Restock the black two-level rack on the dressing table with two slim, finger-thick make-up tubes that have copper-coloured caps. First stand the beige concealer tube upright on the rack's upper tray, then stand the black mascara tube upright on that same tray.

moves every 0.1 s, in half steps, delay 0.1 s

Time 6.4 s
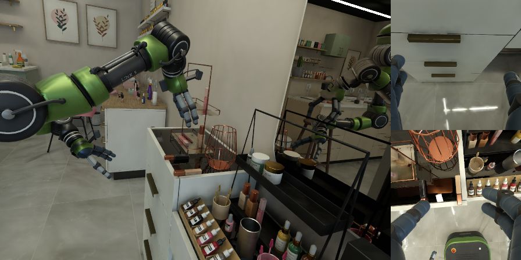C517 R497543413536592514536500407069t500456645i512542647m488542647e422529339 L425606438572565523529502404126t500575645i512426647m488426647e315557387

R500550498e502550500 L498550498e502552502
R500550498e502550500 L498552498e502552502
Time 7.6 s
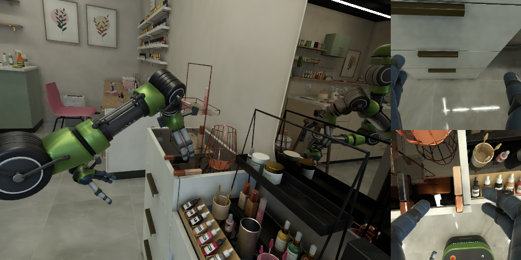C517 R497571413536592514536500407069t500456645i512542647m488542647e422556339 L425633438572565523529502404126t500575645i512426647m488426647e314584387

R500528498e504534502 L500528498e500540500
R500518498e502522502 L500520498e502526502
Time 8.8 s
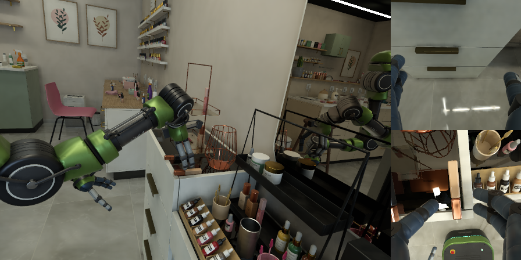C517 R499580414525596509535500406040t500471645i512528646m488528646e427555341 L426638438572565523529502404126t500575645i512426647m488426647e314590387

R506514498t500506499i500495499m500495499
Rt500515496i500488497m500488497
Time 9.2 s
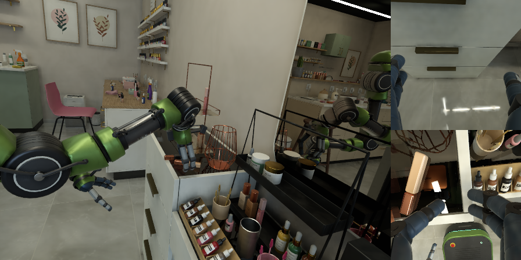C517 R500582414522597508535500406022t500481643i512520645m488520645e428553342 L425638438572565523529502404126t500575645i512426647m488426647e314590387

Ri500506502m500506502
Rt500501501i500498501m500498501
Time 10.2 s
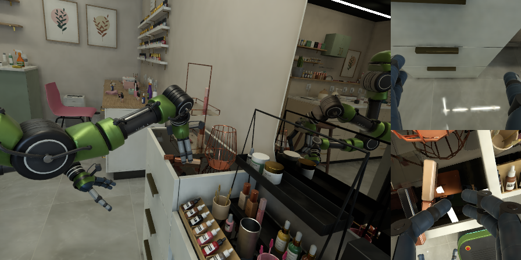C517 R499582431527596503514499401015t500484644i512516646m488516646e426546351 L425638438572565523529502404126t500575645i512426647m488426647e314590387

R494496552502518494500
R494498534502514496500
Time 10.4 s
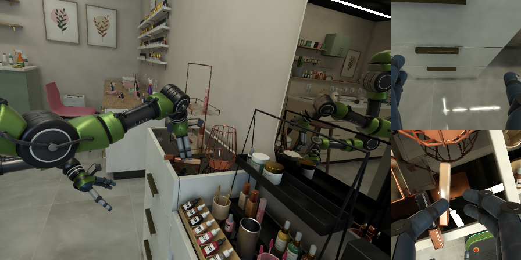C517 R499582436529596502509499400022t500480645i512519646m488519646e425543355 L425638438572565523529502404126t500575645i512426647m488426647e314590387

R496498516
hold
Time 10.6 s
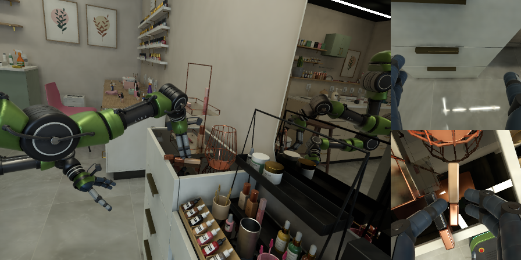C517 R498582437529596501506500400023t500479646i512520646m488520646e425541356 L425638438572565523529502404126t500575645i512426647m488426647e314590387

hold
hold
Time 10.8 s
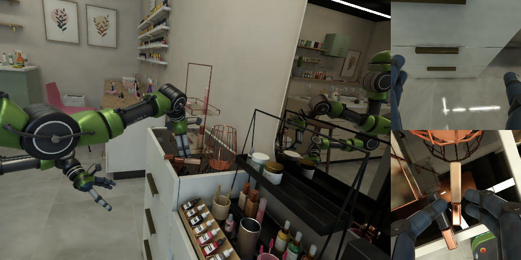C517 R498582437529596502506500400023t500479646i512520646m488520646e425541356 L425638438572565523529502404126t500575645i512426647m488426647e314590387

R502504496500500504500
R506510496500502508500
R508520496500504514500
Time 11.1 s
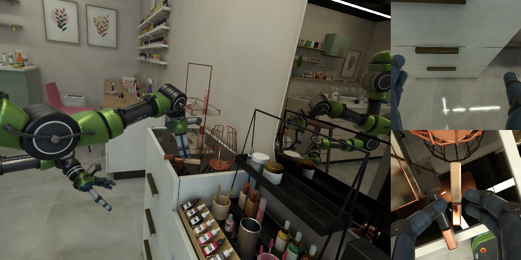C517 R499583437527596501506500400023t500479646i512520646m488520646e426540356 L425638438572565523529502404126t500575645i512426647m488426647e314590387

R506526496500504516500
R502524496500502514500
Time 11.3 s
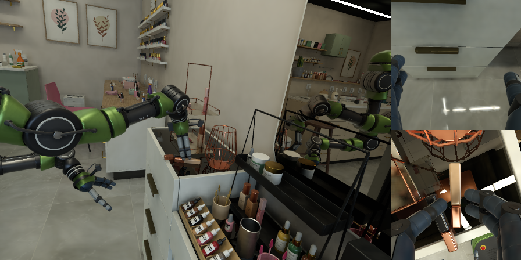C517 R499585437524597501505500400023t500479646i512520646m488520646e428536357 L425638438572565523529502404126t500575645i512426647m488426647e314590387

R500518496
hold
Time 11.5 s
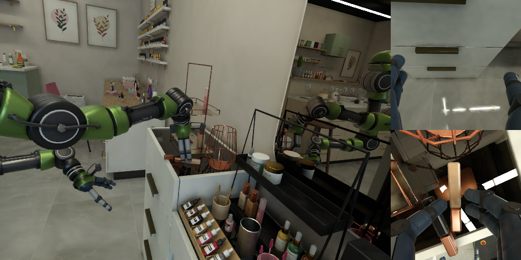C517 R500587437520598501504500400023t500479646i512520646m488520646e429534357 L425638438572565523529502404126t500575645i512426647m488426647e314590387

R498504496
Rt500499500
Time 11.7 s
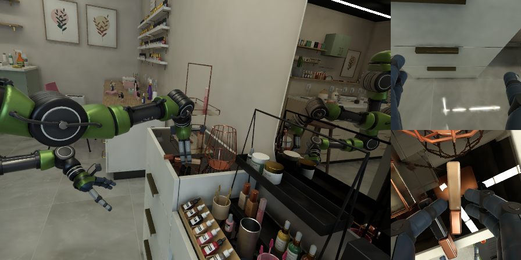C517 R500588437519598501504500400023t500480646i512520646m488519646e429534357 L425638438572565523529502404126t500575645i512426647m488426647e314590387

Rt500505500i500495500m500495500
Rm500496500
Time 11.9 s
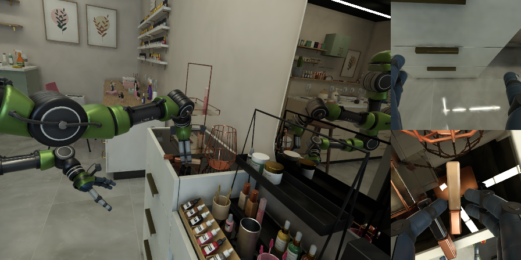C517 R500588437519598501504500400022t500480646i512519647m488519646e429534357 L425638438572565523529502404126t500575645i512426647m488426647e314590387

Rt500505500i500495500m500496500
Rt500505500i500495500m500495500
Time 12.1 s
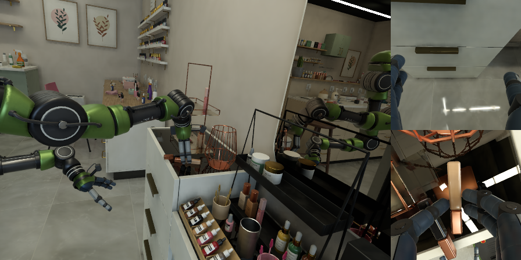C517 R500588437519598501504500400015t500484646i512516647m488517646e429534357 L425638438572565523529502404126t500575645i512426647m488426647e314590387

Rt500501500i500499500
Rm500496500
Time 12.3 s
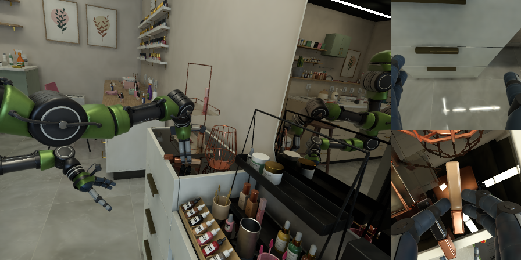C517 R500588437519598501504500400013t500485646i512515647m488515647e429534357 L425638438572565523529502404126t500575645i512426647m488426647e314590387

R498498498t500504498i500497498m500498499
R498490498t500510496i500493497m500495498
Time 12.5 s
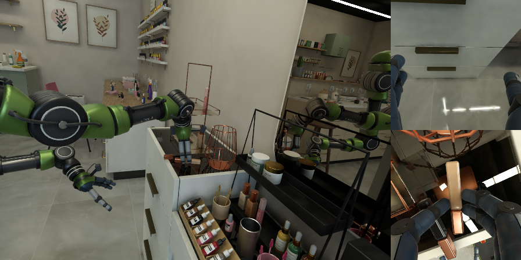C517 R500588437519598501504500400013t500484646i512515647m488515647e429534357 L425638438572565523529502404126t500575645i512426647m488426647e314590387

R496478498t500514494i500489496m500492497
R492460498m500491497
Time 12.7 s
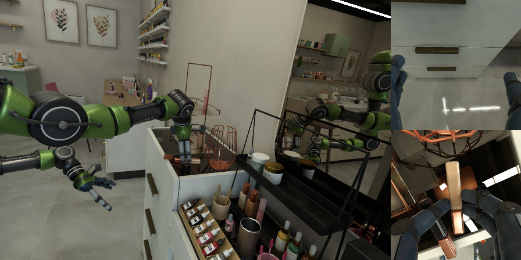C517 R500586437519598501504500400011t500486645i512515646m488515646e429534357 L426638438572565523529502404126t500575645i512426647m488426647e314590387

R488454498
R488458498m500491496
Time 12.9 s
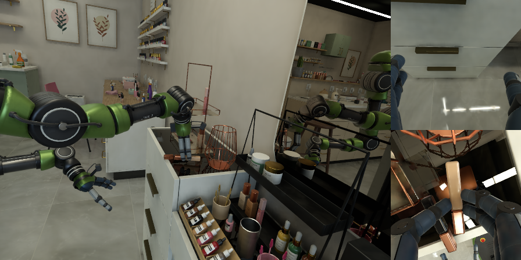C517 R499583437519598501504500400011t500487645i512515646m488515646e428535357 L425638438572565523529502404126t500575645i512426647m488426647e314590387

R490472498
hold
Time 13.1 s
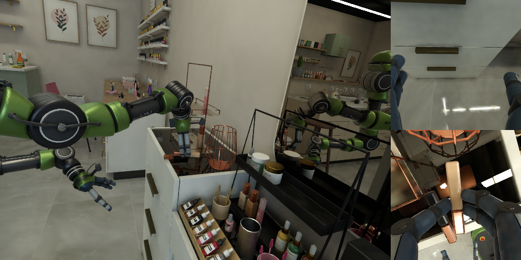C517 R498580437519598501504500400011t500487645i512515646m488515646e428535357 L425638438572565523529502404126t500575645i512426647m488426647e314590387

hold
R498496496
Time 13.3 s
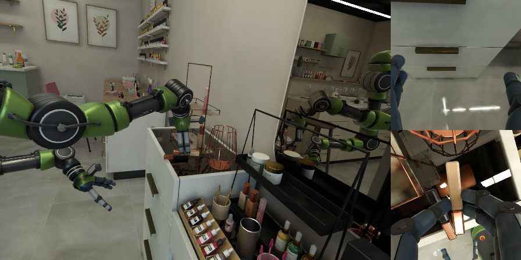C517 R498579437519598501504500400011t500487645i512515646m488515646e428535357 L425638438572565523529502404126t500575645i512426647m488426647e314590387

hold
hold
hold
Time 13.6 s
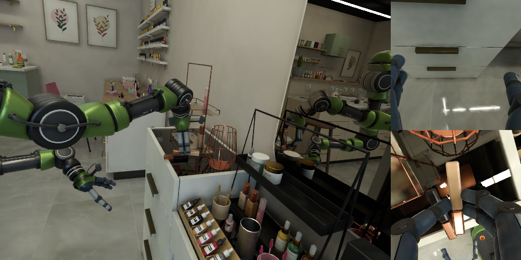C517 R498579437519598501504500400011t500487645i512515646m488515646e428536357 L425638438572565523529502404126t500575645i512426647m488426647e314590387

R496494490496496498500
R496492482490488496500
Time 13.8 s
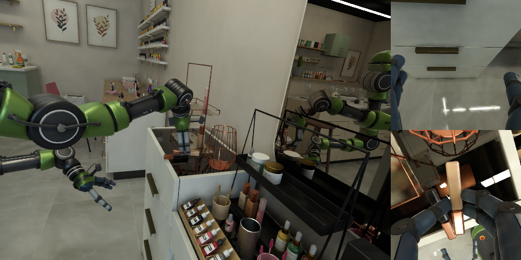C517 R498579436520598500506499400011t500487645i512515646m488515646e428536357 L425638438572565523529502404126t500575645i512426647m488426647e314590387

R494486466480474492500
R494482450470462486500
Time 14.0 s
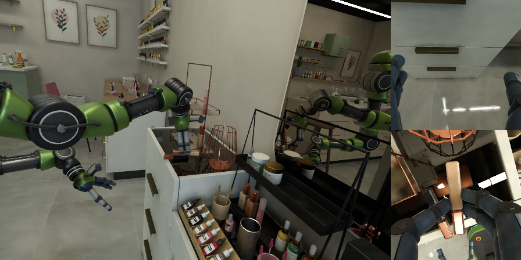C517 R497578434522598497511495401011t500487645i512515646m488515646e428536357 L425638438572565523529502404126t500575645i512426647m488426647e314590387

R497480434462450480500
R503480426456442474500
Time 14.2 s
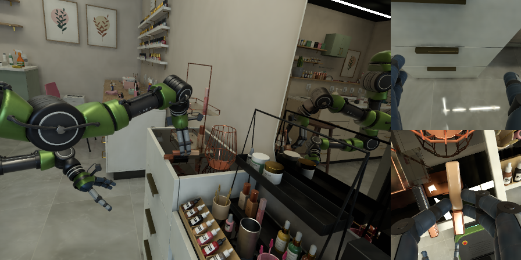C517 R497576427530595488528480406011t500487645i512514646m488515646e427538356 L425638438572565523529502404126t500575645i512426647m488426647e314590387

R515482424454436472500
R523484426454434470500
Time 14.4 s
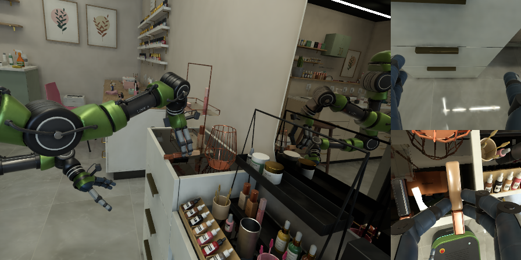C517 R499575422539591484540468414011t500487645i512514646m488515646e426540356 L425638438572565523529502404126t500575645i512426647m488426647e314590387

R531486430454432470500
R537486434454432468500
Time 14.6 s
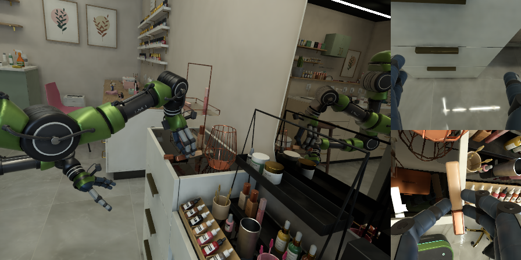C517 R502573415553582481555449433011t500487645i512514646m488515646e425543354 L425638438572565523529502404126t500575645i512426647m488426647e314590387

R544486436454432468500
R550486436454432470500
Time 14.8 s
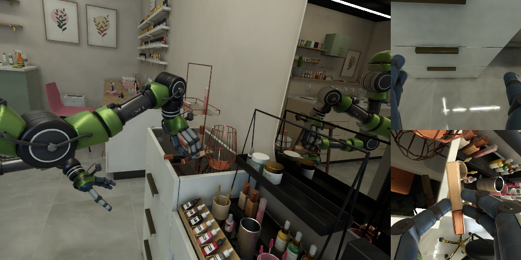C517 R506572411562576482560439448011t500487645i512514646m488515646e424546353 L425638438572565523529502404126t500575645i512426647m488426647e314590387

R554484436454432472500
R554484438454432474500
